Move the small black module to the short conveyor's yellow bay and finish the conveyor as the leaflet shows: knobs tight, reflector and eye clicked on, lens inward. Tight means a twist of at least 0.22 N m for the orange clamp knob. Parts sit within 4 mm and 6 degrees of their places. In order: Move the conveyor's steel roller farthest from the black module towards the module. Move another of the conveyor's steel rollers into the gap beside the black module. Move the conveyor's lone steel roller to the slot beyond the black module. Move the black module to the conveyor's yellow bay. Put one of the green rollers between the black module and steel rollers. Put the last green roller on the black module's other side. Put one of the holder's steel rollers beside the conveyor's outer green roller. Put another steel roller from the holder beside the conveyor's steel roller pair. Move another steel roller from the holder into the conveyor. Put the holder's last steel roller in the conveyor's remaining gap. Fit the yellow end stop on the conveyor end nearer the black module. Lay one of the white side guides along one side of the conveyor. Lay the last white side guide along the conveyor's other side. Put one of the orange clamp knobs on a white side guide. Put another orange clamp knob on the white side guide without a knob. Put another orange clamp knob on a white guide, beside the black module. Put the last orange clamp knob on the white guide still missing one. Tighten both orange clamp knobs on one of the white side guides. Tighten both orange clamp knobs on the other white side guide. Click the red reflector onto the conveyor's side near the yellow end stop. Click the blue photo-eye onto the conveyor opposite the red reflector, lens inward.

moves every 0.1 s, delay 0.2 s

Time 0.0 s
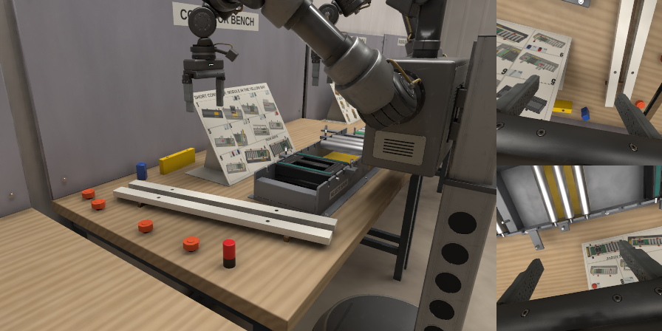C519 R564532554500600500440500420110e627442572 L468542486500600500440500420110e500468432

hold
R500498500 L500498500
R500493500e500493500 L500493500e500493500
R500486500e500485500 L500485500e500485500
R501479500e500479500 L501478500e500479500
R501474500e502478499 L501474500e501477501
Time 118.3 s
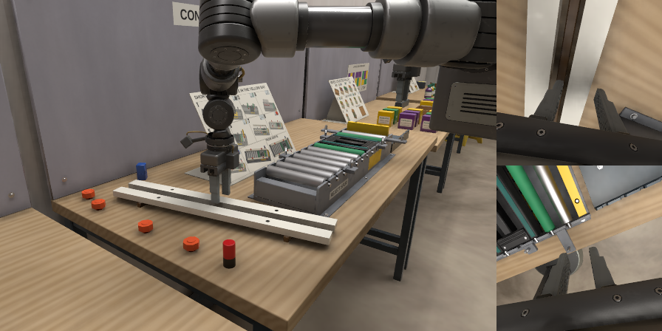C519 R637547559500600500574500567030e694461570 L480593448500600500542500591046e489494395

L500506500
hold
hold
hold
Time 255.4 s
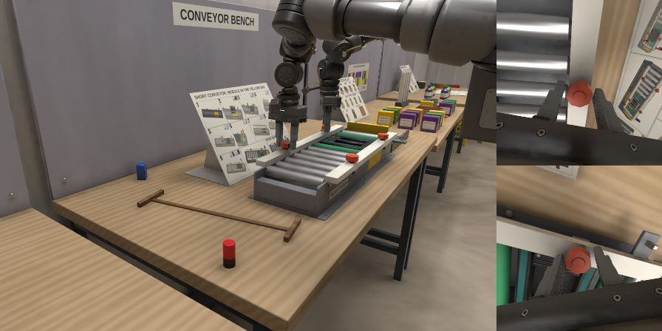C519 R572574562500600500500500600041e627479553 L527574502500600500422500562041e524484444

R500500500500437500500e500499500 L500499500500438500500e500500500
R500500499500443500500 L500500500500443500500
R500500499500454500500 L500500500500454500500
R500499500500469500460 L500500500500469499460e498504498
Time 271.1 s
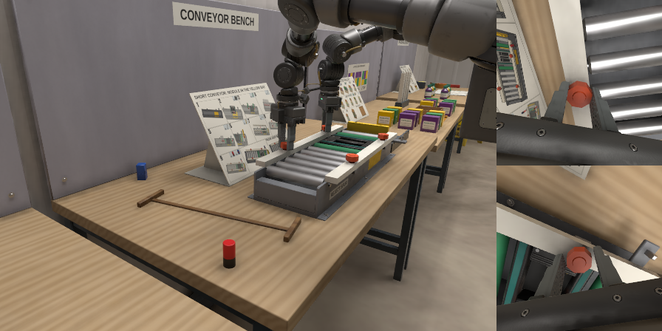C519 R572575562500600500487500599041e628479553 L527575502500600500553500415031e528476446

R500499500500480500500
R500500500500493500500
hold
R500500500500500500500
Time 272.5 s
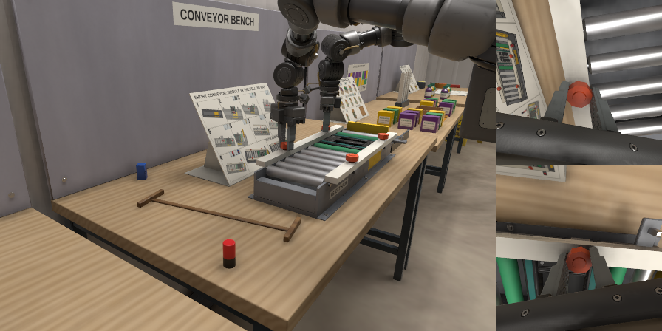C519 R572575562500600500531500595030e629486555 L527575502500600500553500415031e528476446

R500500500500561500500e500500500
R500500500500562500500e500500500
R500500500500562500500e500501500
R500500500500563500500e500500500
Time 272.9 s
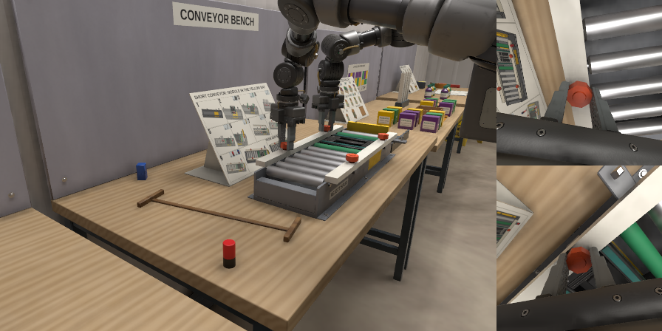C519 R572575562500600500596500528030e629486555 L527575502500600500553500415031e528476446

R500500500500562500500e500500500
R500500500500562500500e500500500
R500500500500562500500e501497500
R500500500500561500500
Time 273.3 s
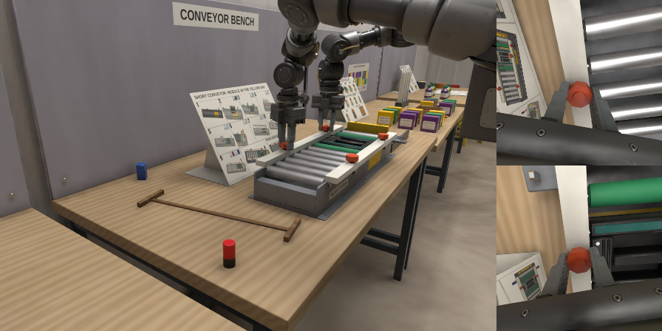C519 R572575562500600500583500444030e629486555 L527575502500600500553500415031e528476446

R500500500500551500500e500500500
R500500500500540500500
R500500500500531500500
R500500500500525500500e499499499
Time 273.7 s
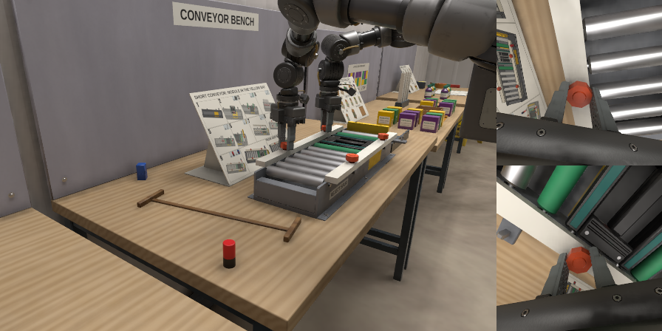C519 R572575562500600500519500402030e629486555 L527575502500600500553500415031e528476446

R500500500500519500500
R500500500500514500500e501496500
R500500500500511500500
R500500500500508500500
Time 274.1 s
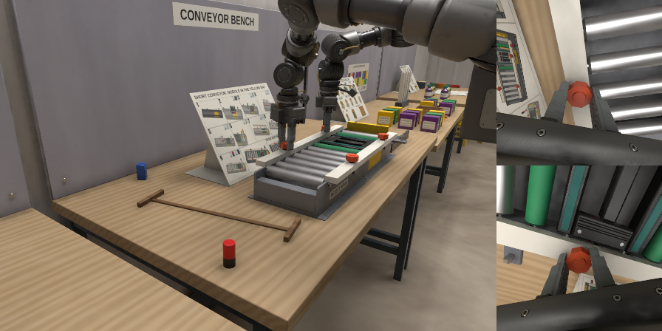C519 R572575562500600500488500401030e629486555 L527575502500600500553500415031e528476446

R500500500500505500500
hold
hold
L500500500500500500500
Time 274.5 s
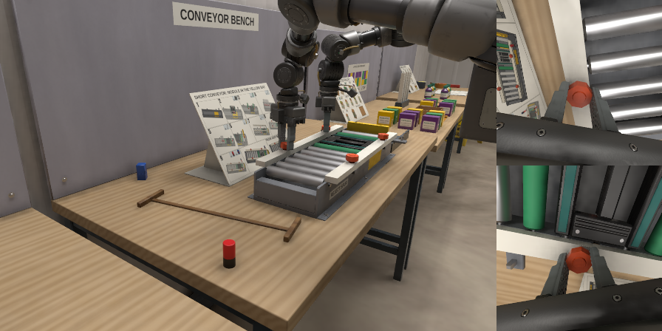C519 R572575562500600500480500402030e629486555 L527575502500600500553500415031e528476446

hold
hold
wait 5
R500500500500501500516 L500500500500500500516
hold
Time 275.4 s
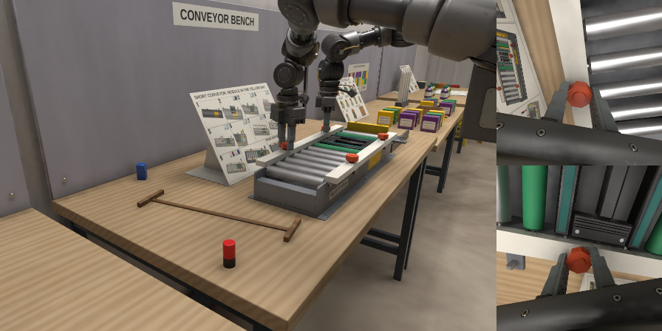C519 R572575562500600500479500402030e629486555 L527575502500600500553500415031e528476446

hold
hold
hold
hold
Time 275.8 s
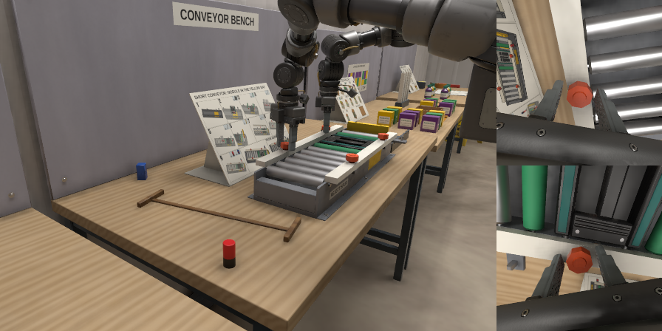C519 R572575562500600500478500402046e629486555 L527575502500600500553500415047e528476446

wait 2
R500491500 L500491500
R501482500e502485499 L500482499
R502475500500497500500e504476498 L499476495
R506474499500493500500e507477500 L497477488500500500497
R516476497500482500500e517477506 L490486471500499500500
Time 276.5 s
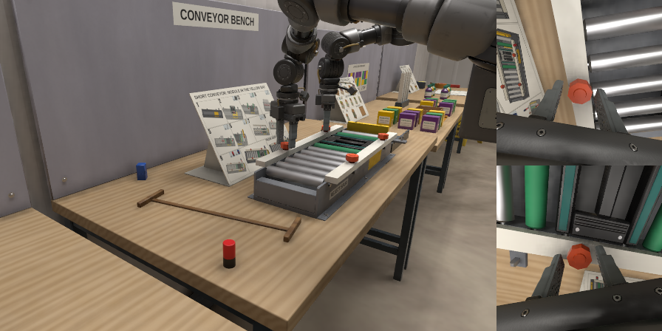C519 R572572562500600500478500402046e629483555 L527572502500600500553500415047e528474446

R526481495500470500500e526477511 L484497453
R533486494500461500500e532478513 L480505440500498499500
R535488493500457500500e533480512 L479509434e466503441
R537489493500456500500e534482511 L478511432500498500500e468510438
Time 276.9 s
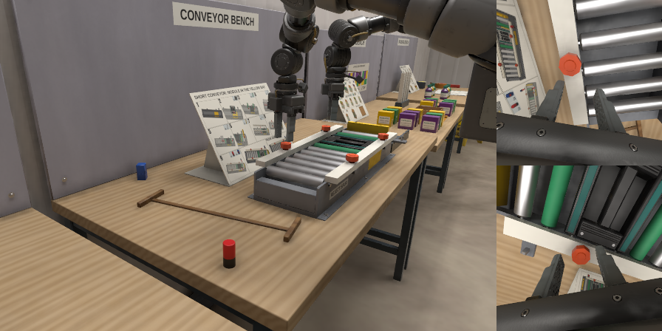C519 R578563562500600500502500400046e636474557 L523566491500600500554500416044e522468435

R537489493500456500500e533483509 L478511432e473510437
R538490494500455499500e533484507 L477511432499498500500e477511436
R538490494499455499500e532485506 L478511433499498500500e482516434
R537490494499456499500e533486505 L478512433500498500500e487517433
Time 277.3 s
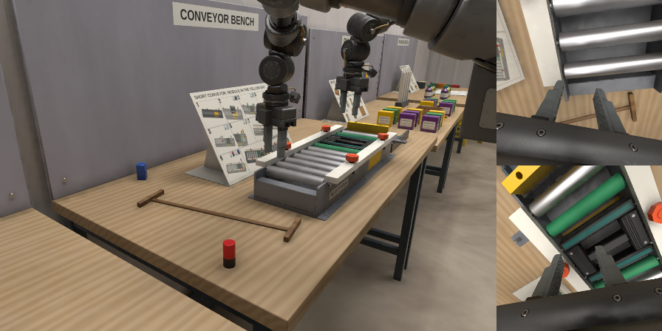C519 R592558558499600500560501420046e650466561 L514570464500600501556501417044e508470411

R536490493500456500500e533487504 L478512433500498500500e492521431
R537490493500456500500e534488503 L478512432e498520431
R537489494500456500500e535489502 L478511432499498500500
R537489494500456499500e535491501 L478510433
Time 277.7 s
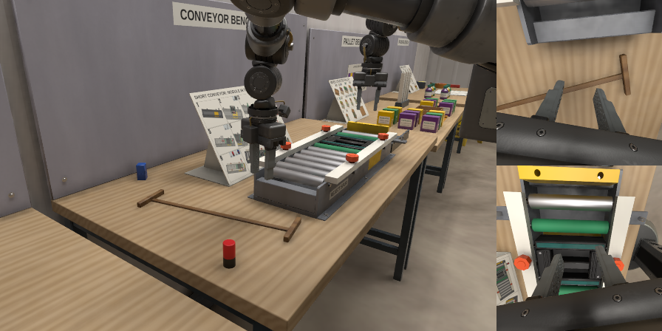C519 R607554556500600500596500471046e664460563 L504575437500600501558501419044e502477383

R537490494500456499500e536493501 L479511434500498500500
R535491494500458500500e533495499 L479512436500498500500
R532492495500462500500e532496499 L480512441500498500500
R525494496500471499500 L485512454
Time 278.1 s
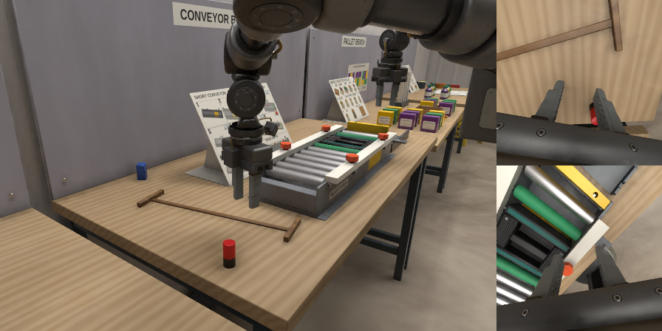C519 R623550553500600500594500533046e679456564 L495579409500600500560500420044e505484356

R517496497500480499500 L490511470499499500500e509515478
R509498499500488500500 L494509485
R504499500499494500500 L497507494
L499503499
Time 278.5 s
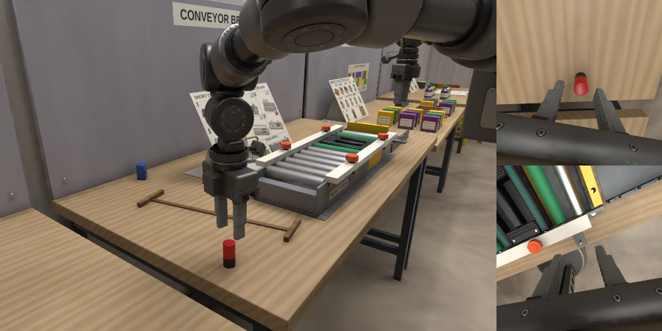C519 R633547551500600500572500570046e689455563 L488584390501600501562500421044e510489340

hold
R501500500
hold
hold
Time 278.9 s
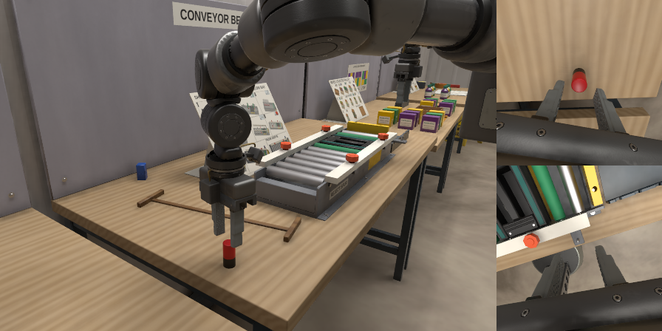C519 R634547551500600500568501574046e691456563 L487586388500600500562500421044e511491339

L500501501
L500502501
L501504501
L501505502
L501505501
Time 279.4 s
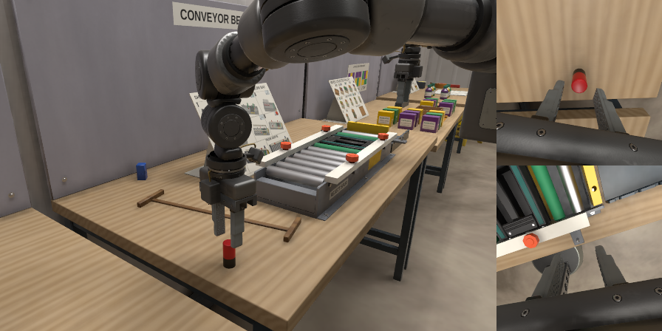C519 R634547551500600500568501574046e691456563 L487586389500600500562500421044e511491339

L500505501
L500505500
R500500500 L500506500e500508498
L500506500
